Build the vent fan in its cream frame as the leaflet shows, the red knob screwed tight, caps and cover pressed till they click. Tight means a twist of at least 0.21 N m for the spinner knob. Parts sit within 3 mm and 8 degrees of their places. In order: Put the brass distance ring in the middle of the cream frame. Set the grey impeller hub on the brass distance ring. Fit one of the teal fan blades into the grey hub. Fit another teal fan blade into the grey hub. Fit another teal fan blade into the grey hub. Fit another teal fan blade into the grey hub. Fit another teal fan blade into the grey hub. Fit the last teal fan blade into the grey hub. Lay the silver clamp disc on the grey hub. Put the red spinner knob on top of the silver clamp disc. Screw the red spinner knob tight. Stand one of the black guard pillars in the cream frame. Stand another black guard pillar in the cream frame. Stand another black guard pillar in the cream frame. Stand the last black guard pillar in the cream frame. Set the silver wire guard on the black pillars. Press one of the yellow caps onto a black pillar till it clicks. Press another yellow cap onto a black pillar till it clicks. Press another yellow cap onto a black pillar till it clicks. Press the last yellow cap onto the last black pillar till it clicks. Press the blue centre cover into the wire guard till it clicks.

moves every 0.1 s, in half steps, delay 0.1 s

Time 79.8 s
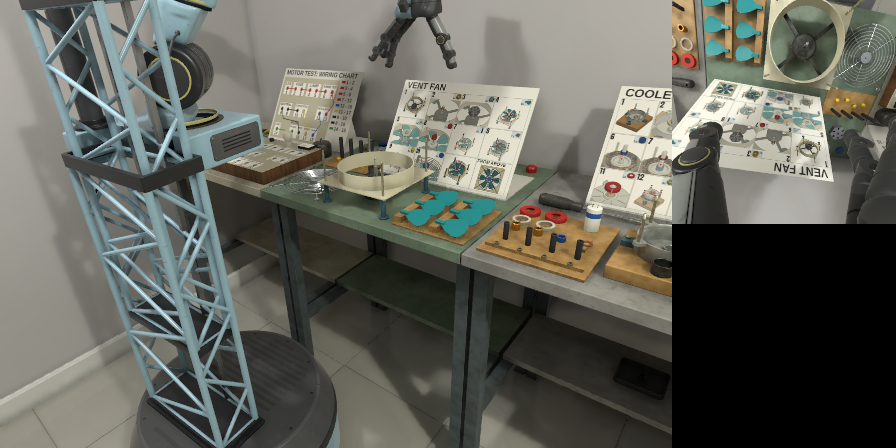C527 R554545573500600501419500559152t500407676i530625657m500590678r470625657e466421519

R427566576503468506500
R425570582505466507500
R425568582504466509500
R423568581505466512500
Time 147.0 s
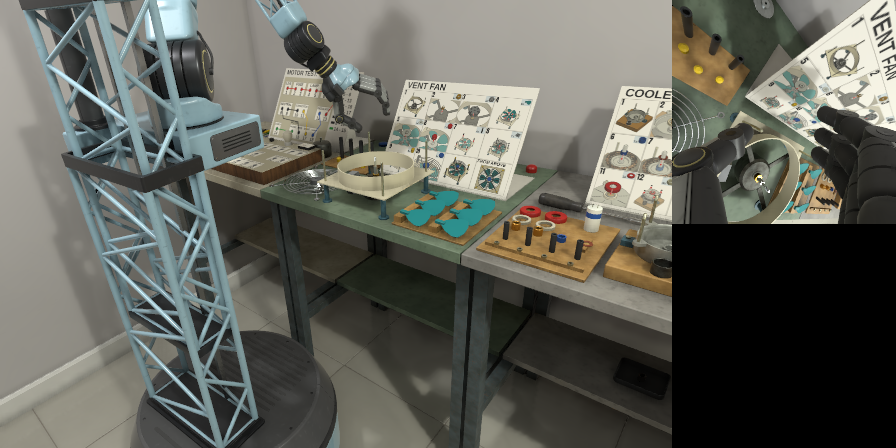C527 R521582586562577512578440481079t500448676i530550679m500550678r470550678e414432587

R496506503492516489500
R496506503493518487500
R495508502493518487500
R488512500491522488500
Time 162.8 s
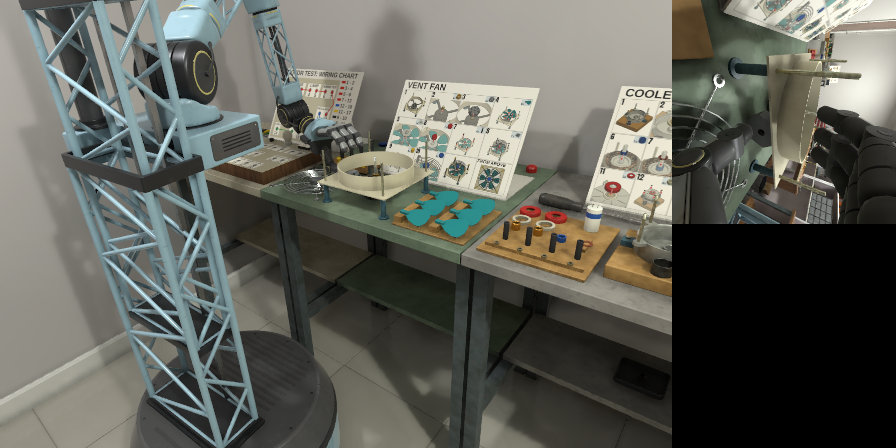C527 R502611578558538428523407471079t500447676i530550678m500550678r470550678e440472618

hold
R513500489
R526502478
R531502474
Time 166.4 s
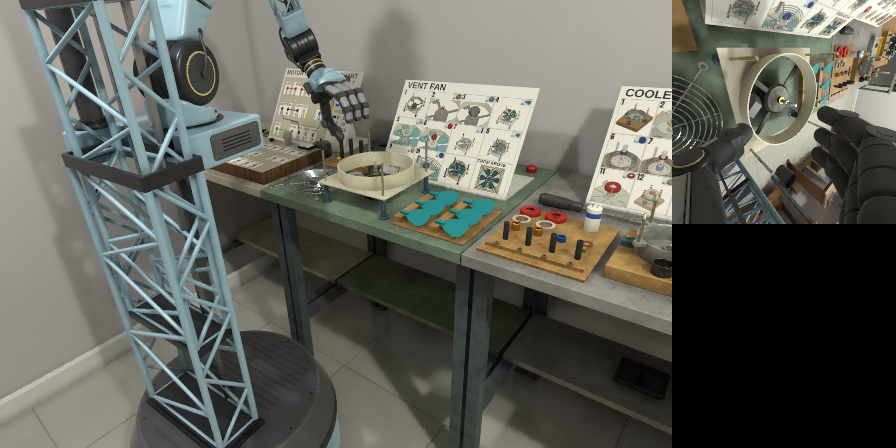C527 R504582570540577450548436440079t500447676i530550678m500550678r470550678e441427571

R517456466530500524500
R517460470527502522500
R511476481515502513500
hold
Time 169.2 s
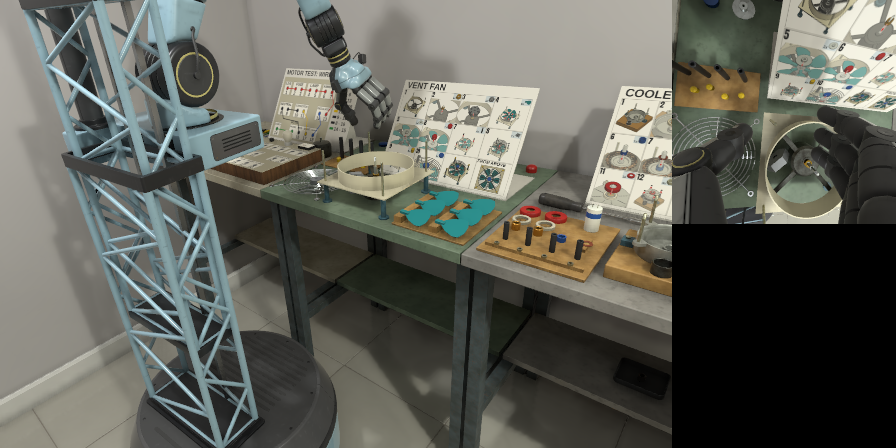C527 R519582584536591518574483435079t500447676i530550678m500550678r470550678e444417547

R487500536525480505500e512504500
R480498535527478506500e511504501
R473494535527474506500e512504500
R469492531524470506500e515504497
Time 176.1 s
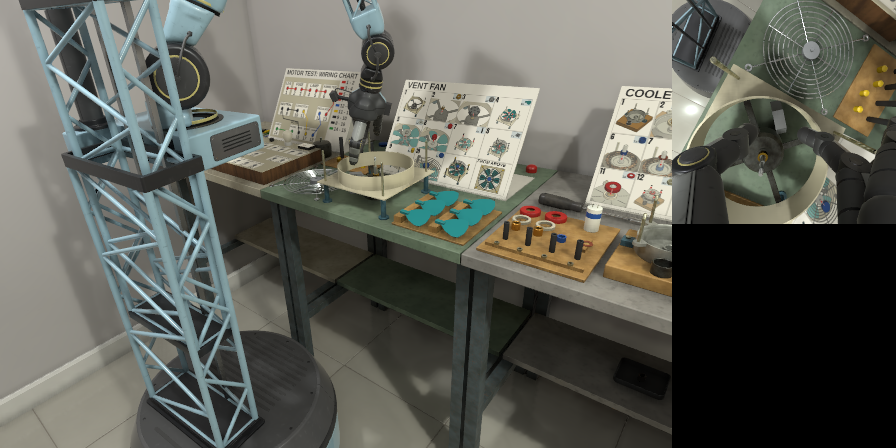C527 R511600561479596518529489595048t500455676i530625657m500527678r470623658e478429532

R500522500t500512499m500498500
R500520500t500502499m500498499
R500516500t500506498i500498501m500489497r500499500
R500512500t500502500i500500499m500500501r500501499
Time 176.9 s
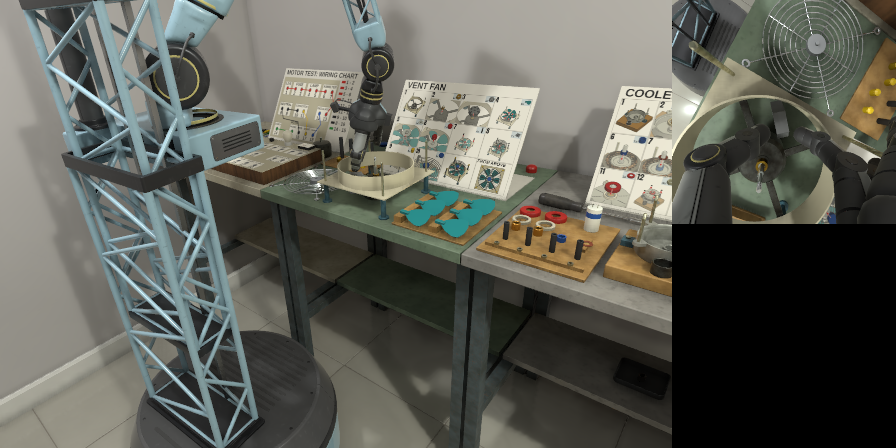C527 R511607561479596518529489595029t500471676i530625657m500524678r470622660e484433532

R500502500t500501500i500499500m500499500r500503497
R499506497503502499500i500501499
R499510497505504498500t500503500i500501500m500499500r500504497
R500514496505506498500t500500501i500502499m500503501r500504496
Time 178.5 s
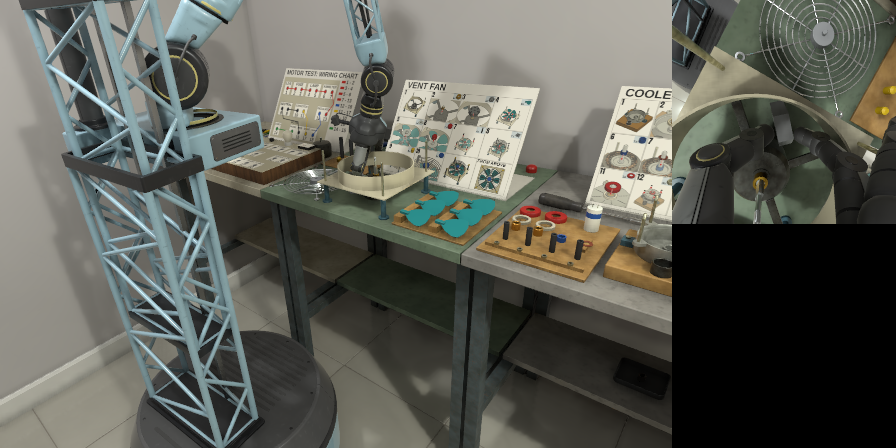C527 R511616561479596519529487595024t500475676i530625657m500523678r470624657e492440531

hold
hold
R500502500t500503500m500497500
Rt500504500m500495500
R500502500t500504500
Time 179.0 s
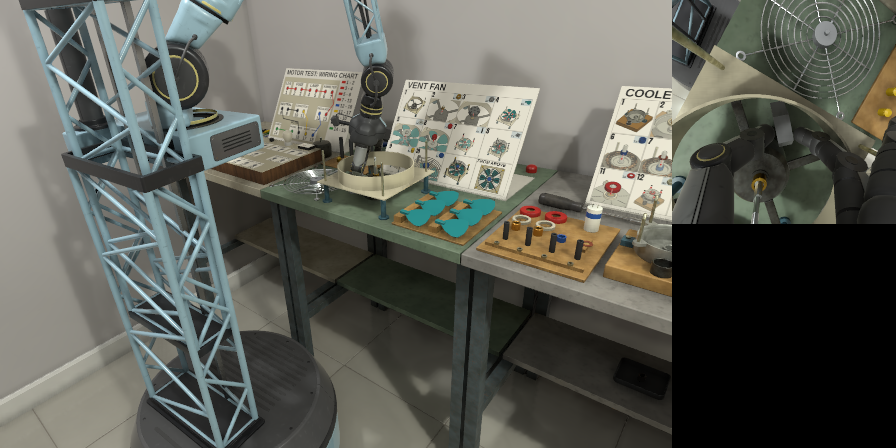C527 R511616561479596518529488595023t500476676i530625657m500522678r470624657e492440532

Rt500504500m500501500
Rt500502499i500499501m500495498r500499501
Rt500507497i500496503m500487495r500495504
Rt500511496i500492507m500479492r500493506
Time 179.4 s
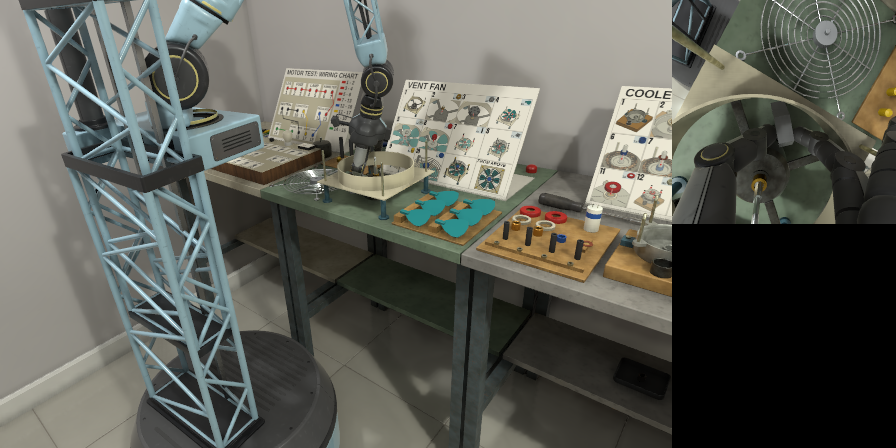C527 R511616561479596518529488595018t500479676i530625657m500521678r470624657e492440532

Rt500512495i500493506m500480492r500492506
Rt500512495i500492506r500492506
Ri500492506r500492506
Ri500492505r500492505
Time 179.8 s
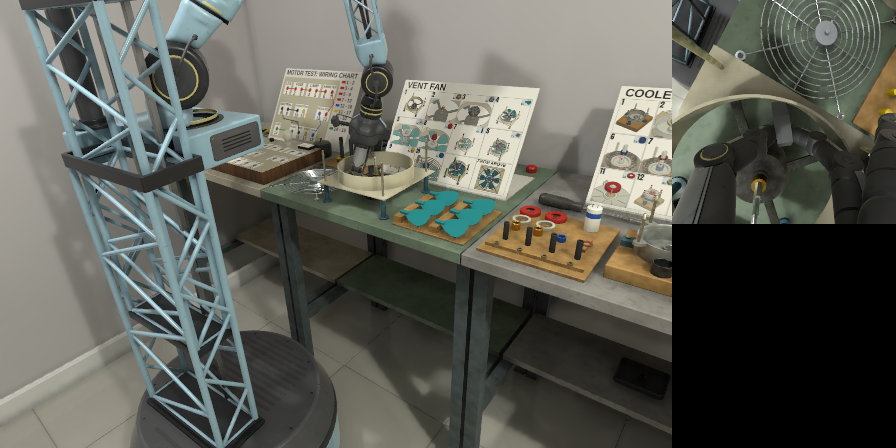C527 R511616561479596518528488595015t500480675i530616664m500518677r470616663e492440532

R498498499504500497500i500492505r500492505
R500498500509500496500i500492505r500492505
R500496500513502493500i500492505r500492505
R500494500517502491500r500492505
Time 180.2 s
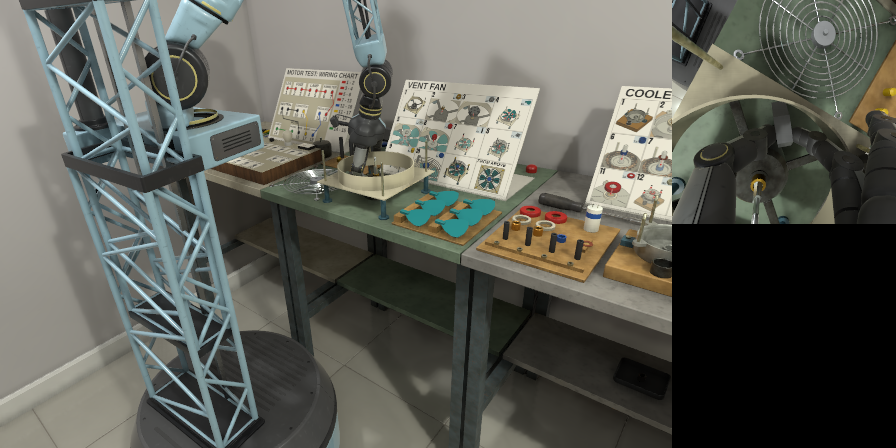C527 R511616561481596521528485595015t500480675i530606671m500518677r470610668e493440528

R500490500519500490500r500492504e510500409
R501488498520500488500r500493504e508504404
R502486501518500489500r500494503e503504412
R500486500513498489500r500495503e499502424
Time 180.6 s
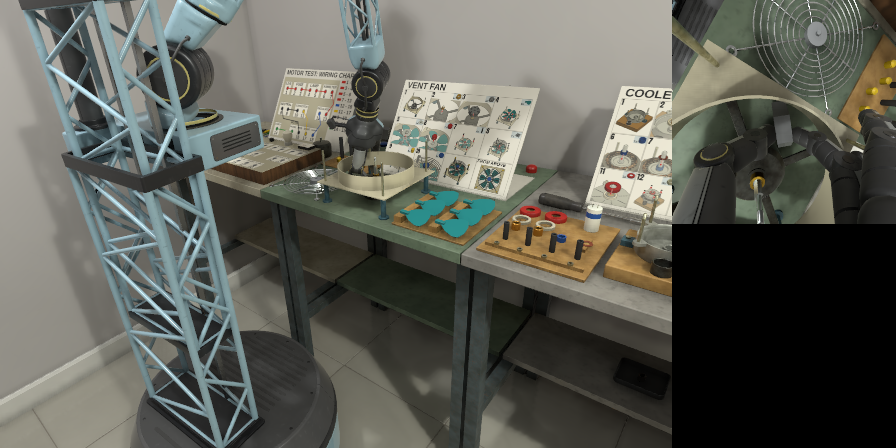C527 R511615561488594532527472592015t500480675i530600674m500518677r470600673e494440512

R500484500508498491500
R503482499503498490500
R503482502496498491500
R507482504490500490500
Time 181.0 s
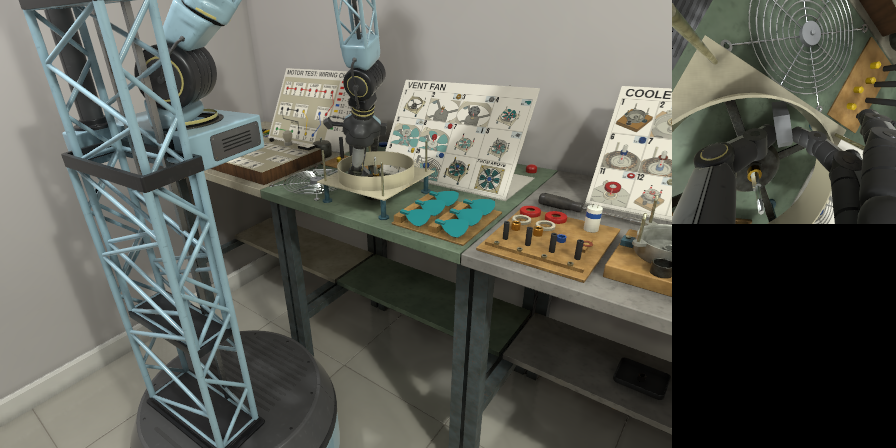C527 R511611561494593537523465591015t500480675i530600674m500518677r470596676e493439502

R506488506490500494500
R502494501495500497500
R501498498498500499500
hold
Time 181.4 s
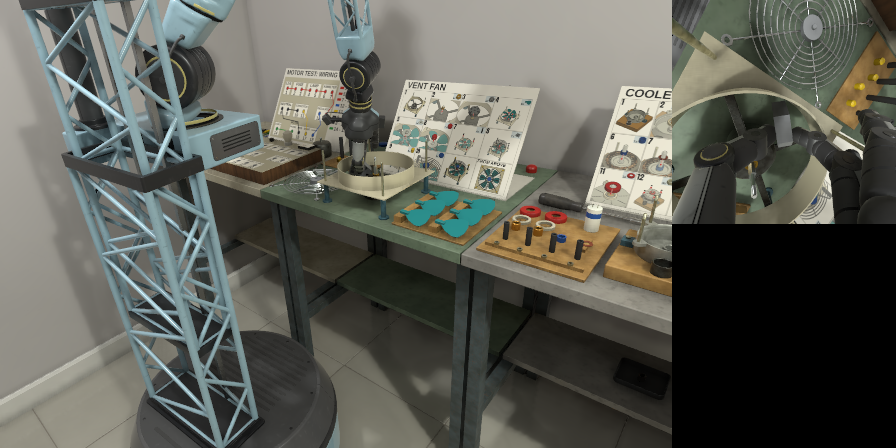C527 R512609562498595532522469593015t500480675i530600674m500518677r470596676e488435509

hold
R500496500
R499490497
R499482497
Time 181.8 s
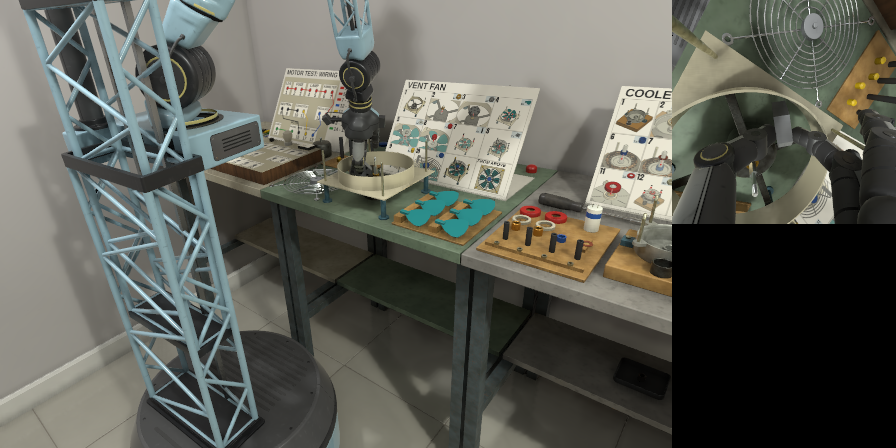C527 R513609562499595532522469593015t500480675i530600674m500518677r470596676e488434509

R501478498
R501468498
R500458500
R500450500
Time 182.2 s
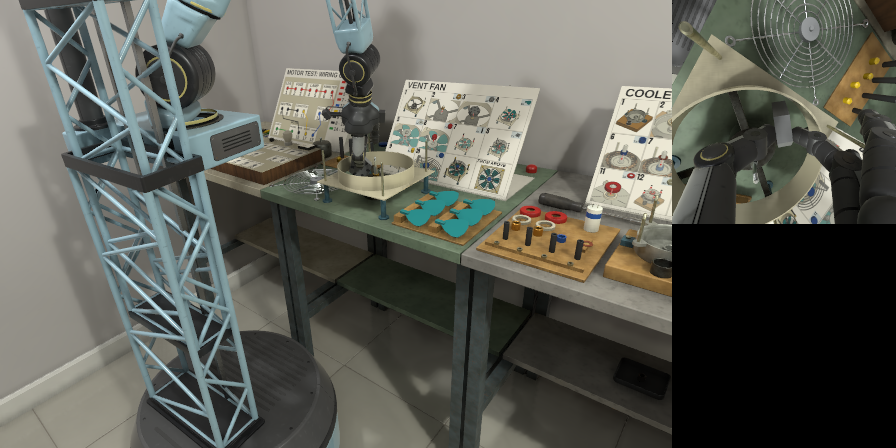C527 R513604561499595532522469593015t500480675i530600674m500518677r470596676e483431511

R500448500
R500448500
R500446500
R502442505499498502500
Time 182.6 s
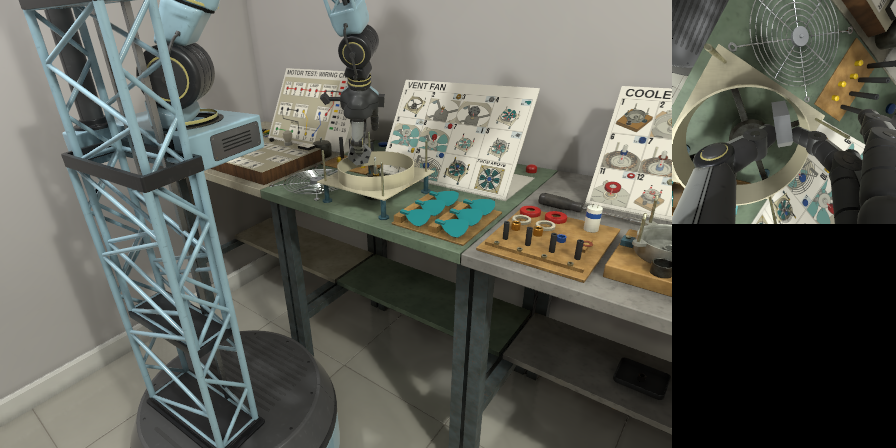C527 R513594561499595532522469593015t500480675i530600674m500518677r470596676e471423514

R506438515497496501500
R513442542495488502500
R522448567491480504500
R528462585486474504500e506506542
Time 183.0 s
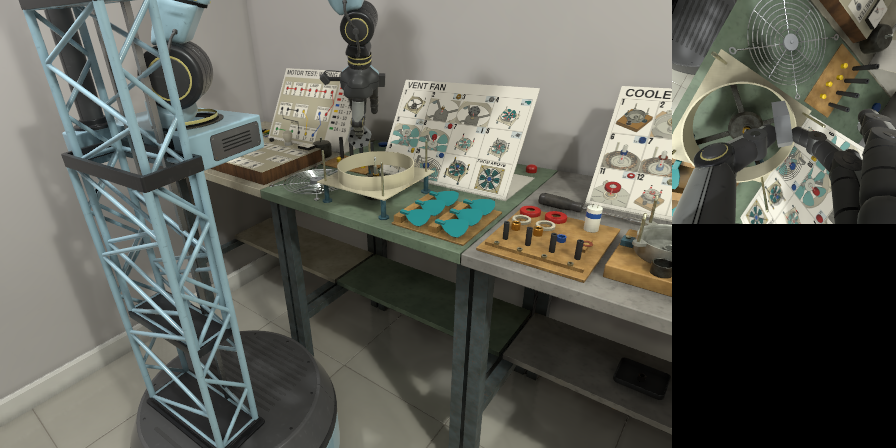C527 R514581565498595530518470594015t500480675i530600674m500518677r470596676e459418519

R531472593482472504500e523516545
R529482592478472502500e537524548
R530488595476472502500e543528558
R530496595474472501500
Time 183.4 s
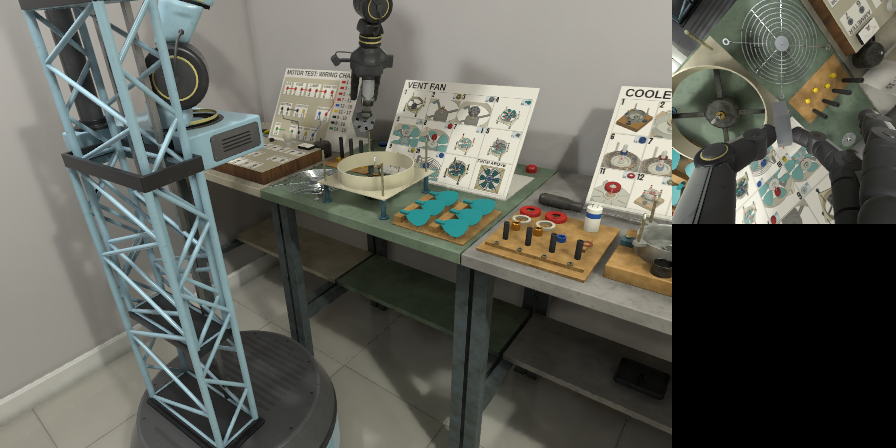C527 R519575582490598517501483598015t500480675i530600674m500518677r470596676e462420528

R530504595473472499500
R528516598471472498500
R527526600471470498500
R528536601471470495500
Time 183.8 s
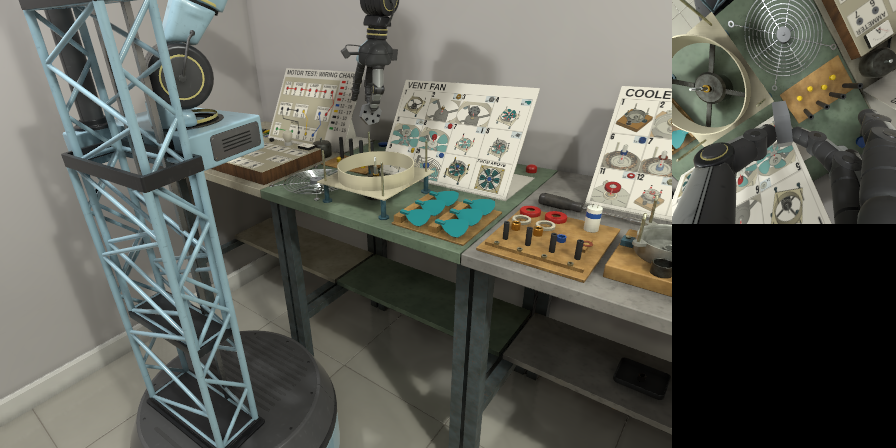C527 R525575601488599496481501598015t500480675i530600674m500518677r470596676e472429545

R527544600473470494500
R524550596476472494500
R526556593481472494500
R526560588485472494500
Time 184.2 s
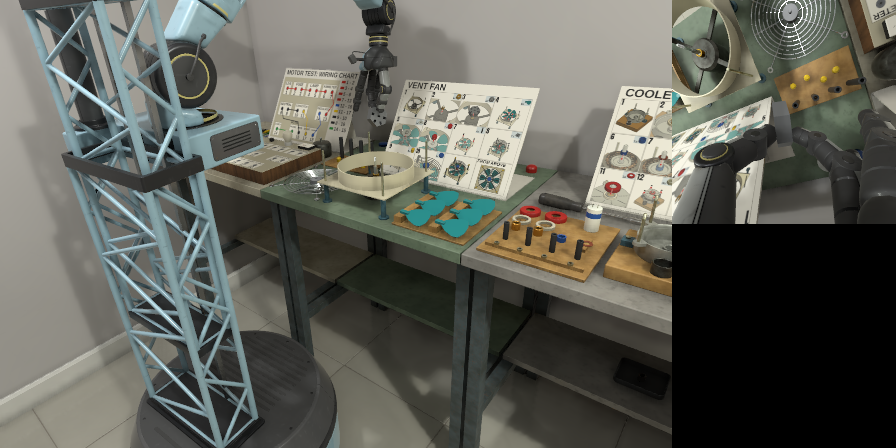C527 R531584621494597475462521590014t500480675i530600674m500518677r470596676e480444568

R523566582488474493500
R520574566492480493500
R514580545496486495500
R508578523
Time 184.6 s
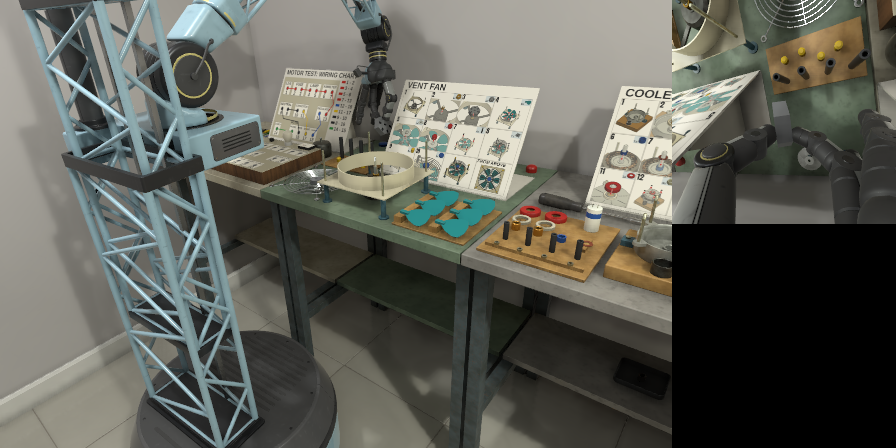C527 R536597638502594465448531580014t500480675i530600674m500518677r470596676e483462585

R503566506
R500550500
R499526497
hold
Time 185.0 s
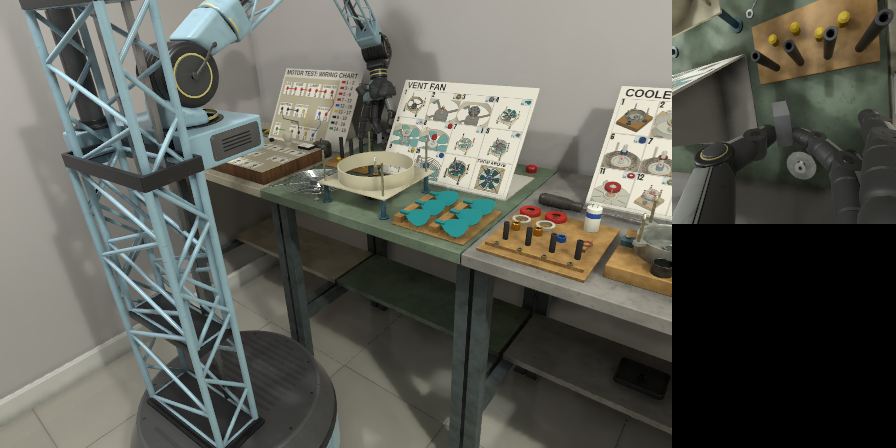C527 R538611641504593464446532578014t500480675i530600674m500518677r470596676e486471591

hold
hold
R500512500
R500522500
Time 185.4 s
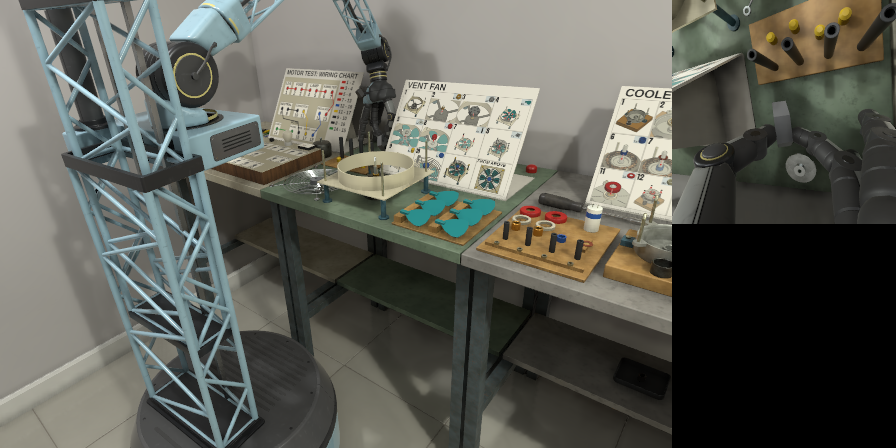C527 R537612640504594465446532578014t500480675i530600674m500518677r470596676e486472591

R500524500
R500516500500498500500
R498508499
hold
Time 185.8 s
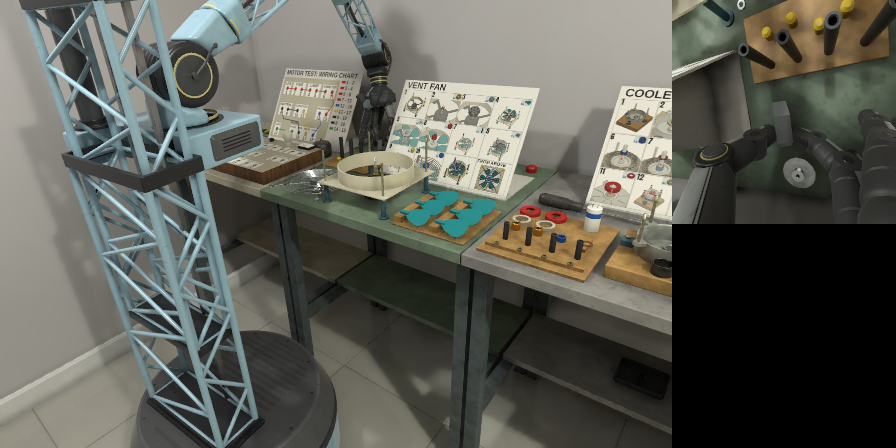C527 R538616641504594465446532578014t500480675i530600674m500518677r470596676e487474593

hold
hold
R500500500t500506498m500491497
Rt500501500m500499500
Rt500499500m500501500
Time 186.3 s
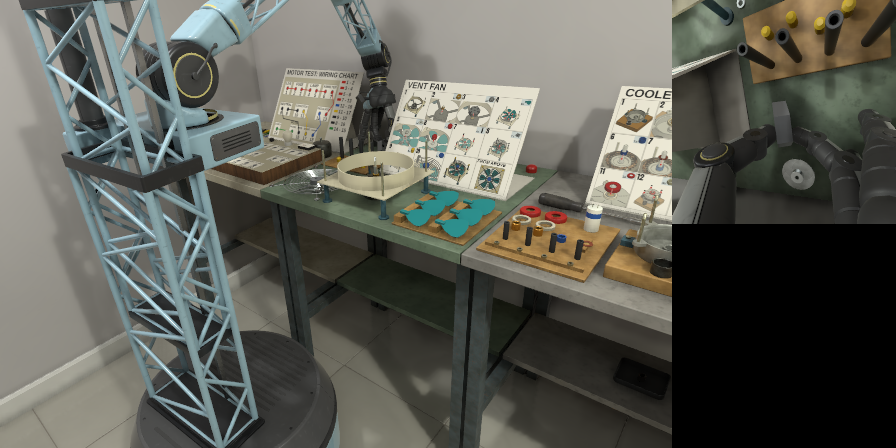C527 R537616641504594465445532577015t500479675i530600674m500518677r470596676e487474593

hold
Rt500499499m500500499
Rt500499500
Rt500495500i500502499m500504500r500502499
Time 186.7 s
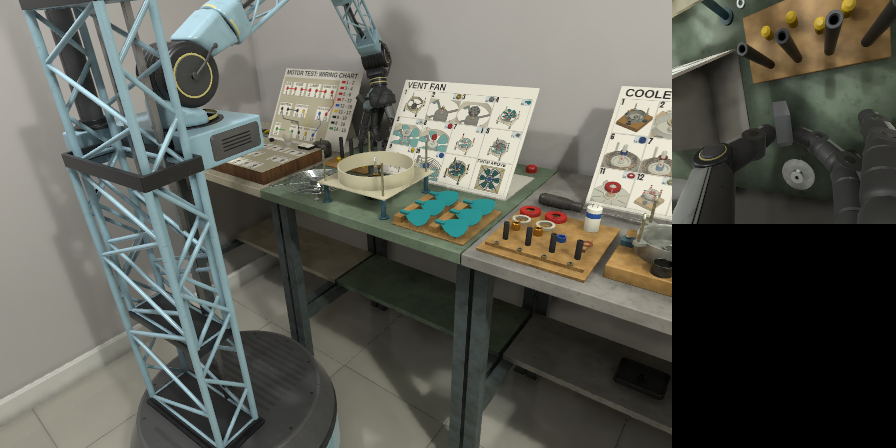C527 R537616641504594465445532577019t500478675i530600674m500520677r470596676e487474593

Rt500490500i500513492m500510500r500515492
Rt500488500i500518488m500512500r500517491
Rt500488500i500516488m500512500r500516490
Rt500488501i500510492m500511501r500514489
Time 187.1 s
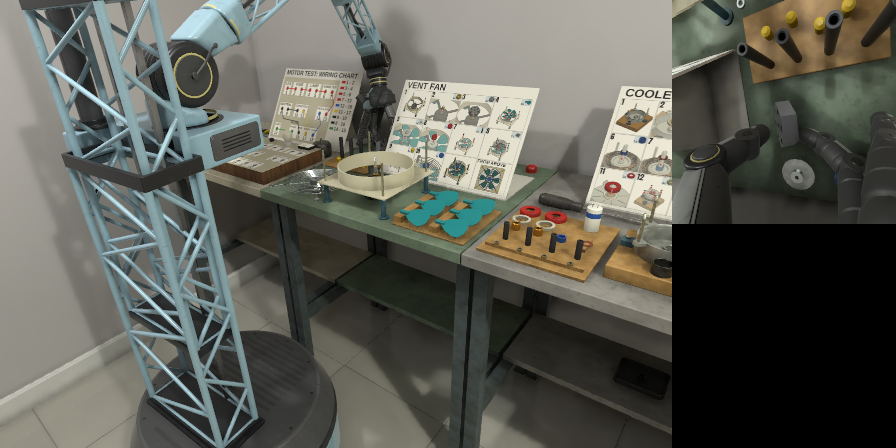C527 R537616641504594465445532577039t500468675i530614666m500530677r470610668e487474593

Rt500488501i500507494m500511501r500512491
Rt500487500i500505496m500512500
Rt500487500i500504497m500512500r500504497
Rt500488500m500511500r500501499
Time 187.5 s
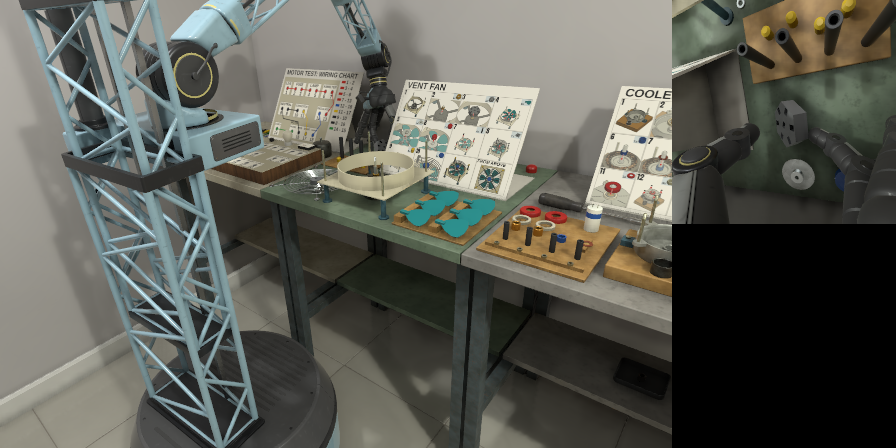C527 R537616641504594465445532577067t500454676i530624658m500545678r470624658e487474593

Rt500488500m500511500
Rt500488500m500511500
Rr500501499
hold
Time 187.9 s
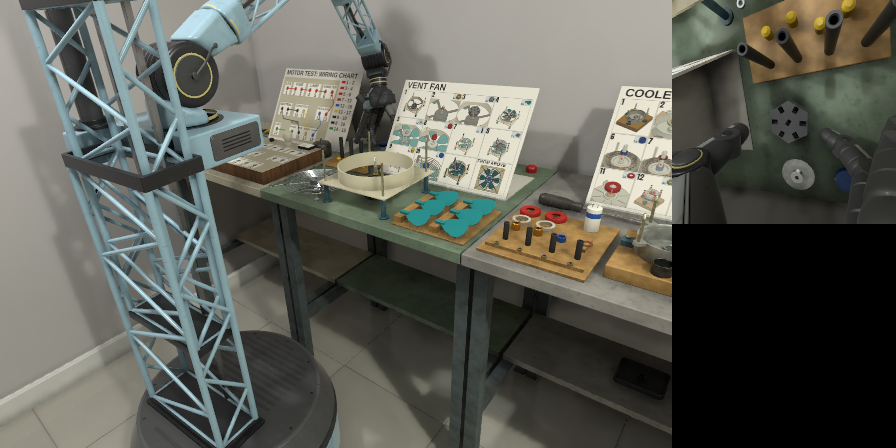C527 R537616641504594465445532577094t500440676i530623658m500558678r470624658e487474593

hold
R500500500500502500500
R500502500
R500504500503502502500
R501506498507502504500
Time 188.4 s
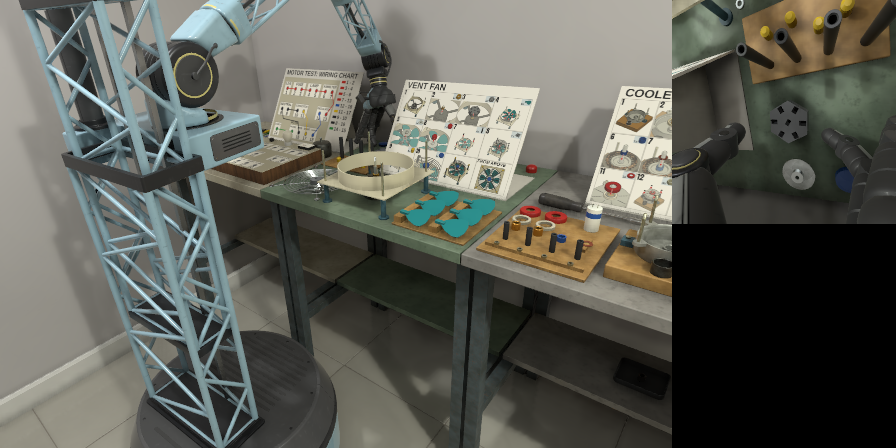C527 R537616641504594465446532578099t500437676i530623658m500560678r470625657e487475593

R501508498513502505500
R499510497516502504500
R499512497518502505500
R499514497521502507500
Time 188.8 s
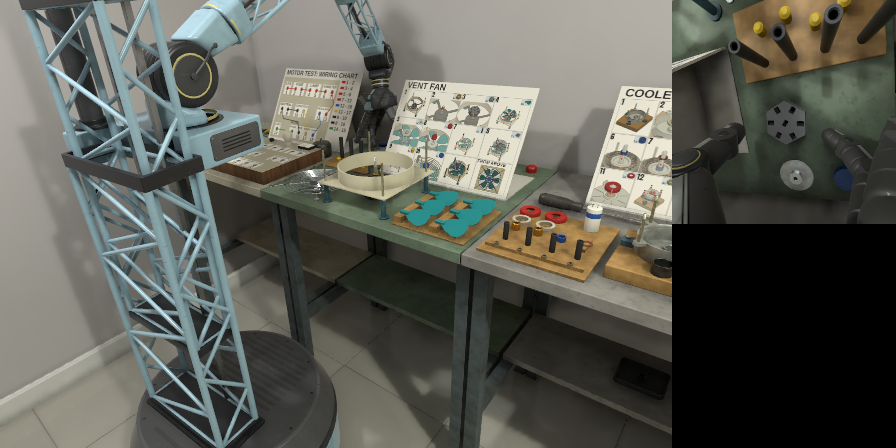C527 R537618640501596472446524581100t500437676i530623658m500561678r470625657e490473589

R502514497523502508500
R502514497523504508500
R501514498521504507500
R499514497519502506500
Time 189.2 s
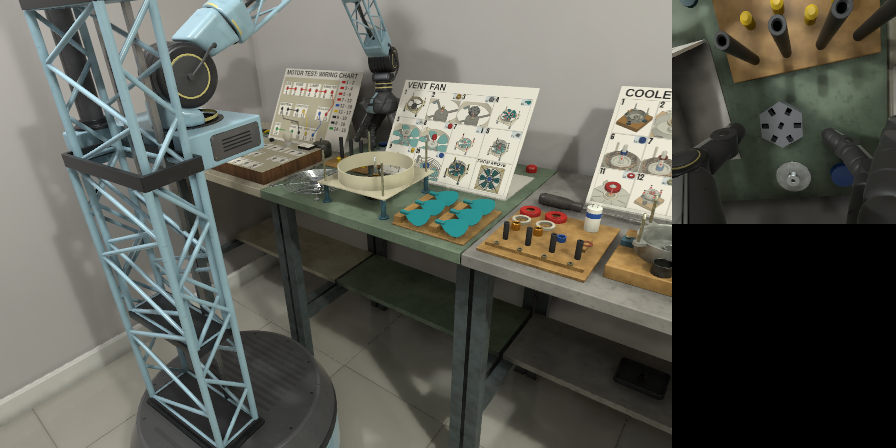C527 R537621640496599486447510584100t500437676i530623658m500561678r470625657e495471581

R499512497514502503500
R499508497
R499506502502500501500
R500504500
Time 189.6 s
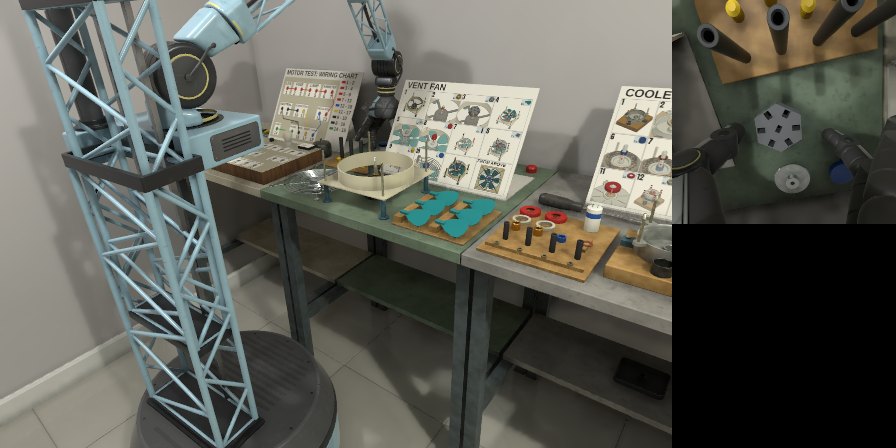C527 R537624640494600496448500585100t500437676i530623658m500561678r470625657e499471576

hold
hold
R500500500
hold
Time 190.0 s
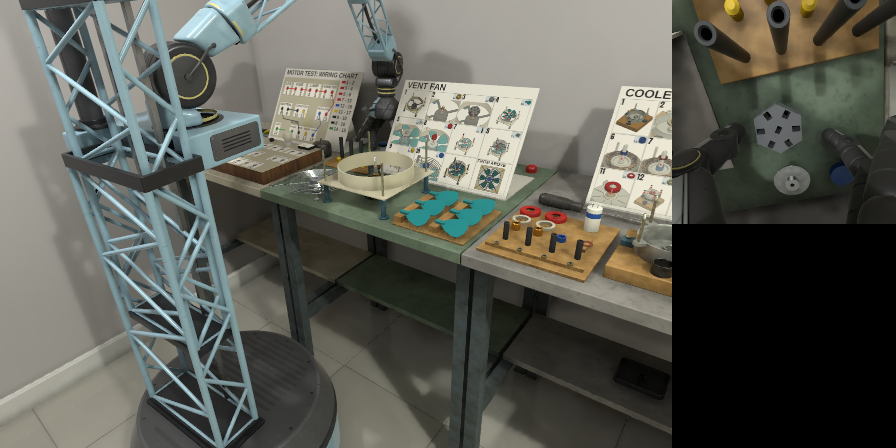C527 R537624640493600496448500585100t500437676i530623658m500561678r470625657e500471576

hold
R498486495502492497500
R497472489507484492500
R496462486508480491500
R497468489507482492500
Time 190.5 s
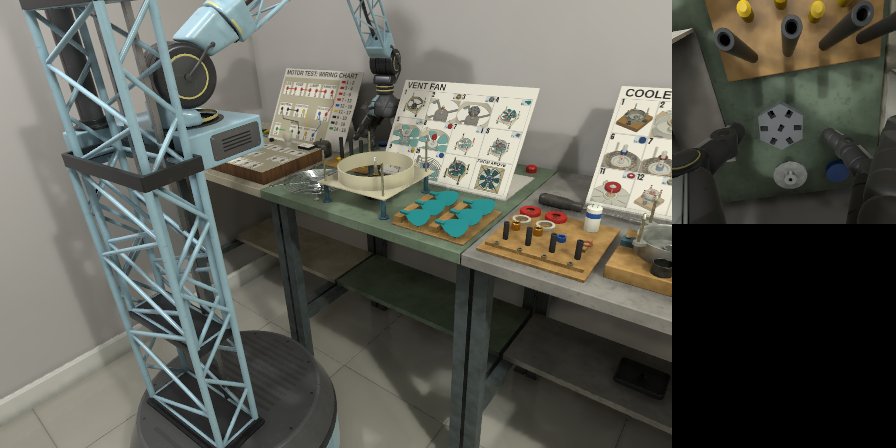C527 R537621639497600498442500581100t500437676i530623658m500561678r470625657e498468574

R498482495503490495500
hold
R498498499500500500500
hold
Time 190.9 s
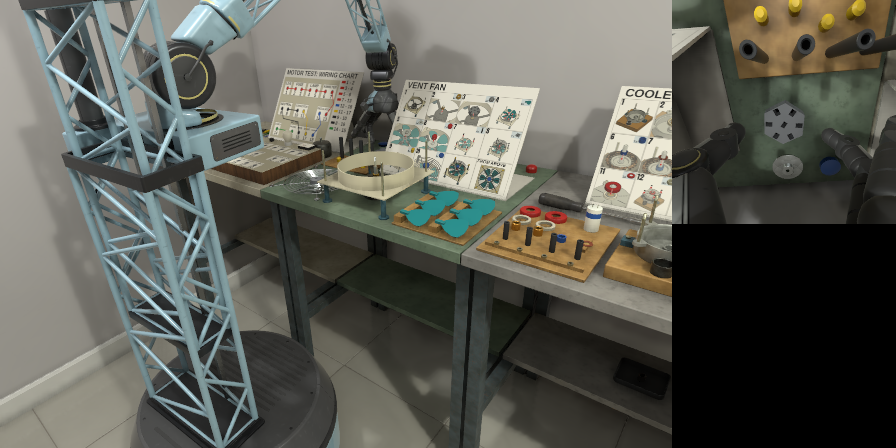C527 R537617638500600500437500577100t500437676i530623658m500561678r470625657e496463571

hold
Rt500495501i500497503m500504501r500495504
Rt500490503i500486511m500514502r500485512
Rt500476501i500475516m500518501r500474517
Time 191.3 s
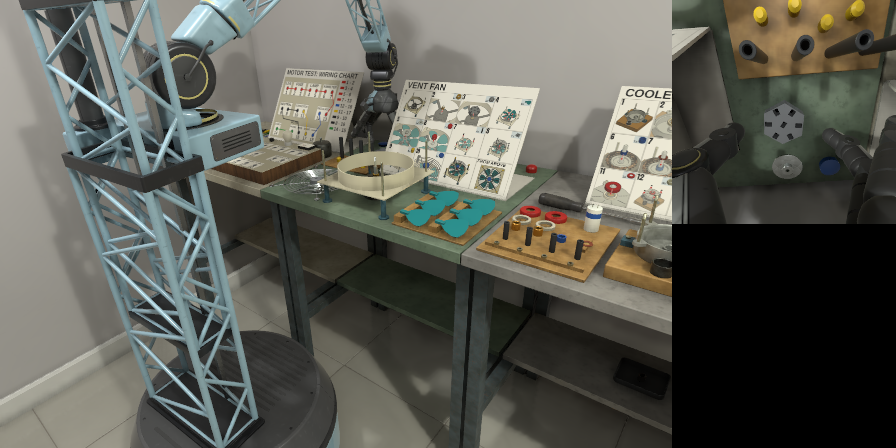C527 R537617638500600500437500577105t500435677i530622660m500564679r470622659e496463571

Rt500478500i500477514m500517500r500473516
Rt500484498i500482509m500517498r500480510
Ri500489505
Rt500495498
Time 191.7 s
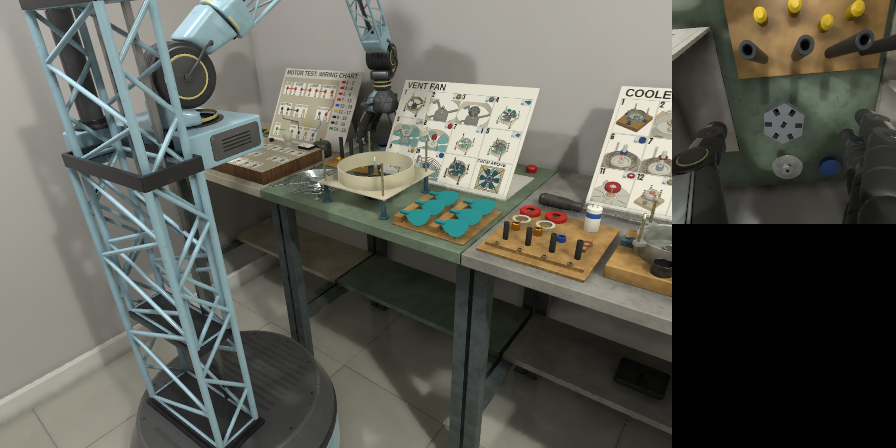C527 R537617638500600500437500577152t500412677i530595676m500588679r470593677e496463571

hold
Rt500500499i500497500m500498500r500497500
R500502500t500505500i500494500m500494500r500494500
Rt500508500i500492500m500491500r500492500
